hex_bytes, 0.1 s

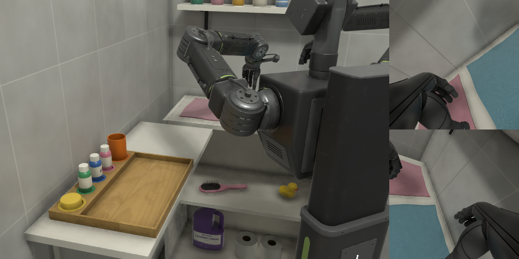R 461 305 1408, 0 100 0, -39 0 92, 81, tips 13 -10 103, 18 89 104, 3 90 105, -11 90 102, -24 88 86. L 240 387 1373, 0 100 0, -7 0 -100, 43, tips 12 -12 104, 18 -67 106, 3 -67 105, -11 -68 102, -24 -70 92. Base. Camera 538, 1 39 92, 100 -2 0

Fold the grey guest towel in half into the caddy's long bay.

8027FB7FD80080080000080080080080080080080080080080080080080080080080080080080080080078380080080080080080080080080080080080080080080081C8A5771
